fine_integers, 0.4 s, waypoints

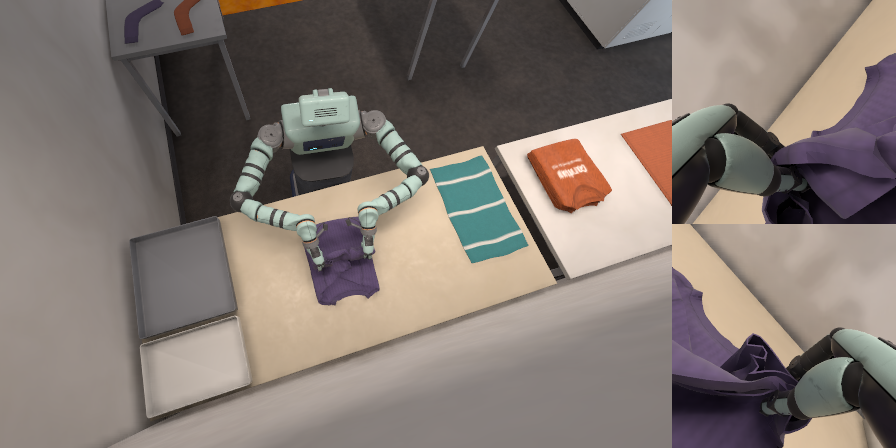R 673 -105 115, 21 3 -98, 96 15 22, 0, tips 13 32 106, 18 43 106, 4 44 107. L 666 89 116, 22 -1 -98, -97 5 -22, 0, tips 14 -31 106, 18 -44 106, 3 -38 105. Base. Camera 968 -129 1430, -33 9 -94, 18 98 3
67330,-10533,11533,19393,22743,2466,0,1292,3215,10606,1775,4348,10585,363,4381,10737,66565,8917,11645,-20502,21621,-2427,0,1363,-3142,10620,1806,-4352,10593,319,-3808,10504,0,0,0

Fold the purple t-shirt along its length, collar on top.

68905,-10573,10101,20083,23561,822,0,1813,7322,8210,1489,1880,9191,434,2740,9740,68121,8997,10121,-21280,22444,-798,0,1785,-7270,8248,1474,-1734,9115,452,-2666,9782,12,-2,0
